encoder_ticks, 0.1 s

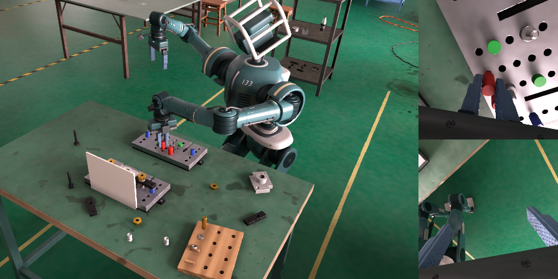R joints 41 101 -6 118 -64 116 -151, 269 -419 266, 0 0 -100, 0 -100 0, 110. L joints 95 3 -97 79 -84 85 -24, 452 -60 70, 0 0 -100, -99 17 0, 19. Torso joints 325. Base. Camera 1096 1111 1003, -50 -66 -56, -82 57 5
2511,3198,1977,3389,1319,3364,332,110,3127,2081,948,2949,1095,3010,1773,19,325,0,0,2048

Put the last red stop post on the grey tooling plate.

2510,3198,1977,3389,1319,3364,333,110,3122,2081,944,2950,1090,3006,1775,0,325,0,0,2048
